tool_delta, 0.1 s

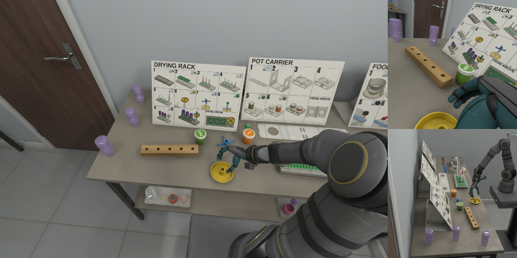R 114 604 334, -46 86 -21, -42 0 91, 49, tips 12 8 104, 18 70 105, 4 70 105. Base. Head 5 50. Camera 679, 0 77 64, 100 0 0

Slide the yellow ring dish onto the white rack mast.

R500500503500500500501t500500500i499500500 B500500500 E500500
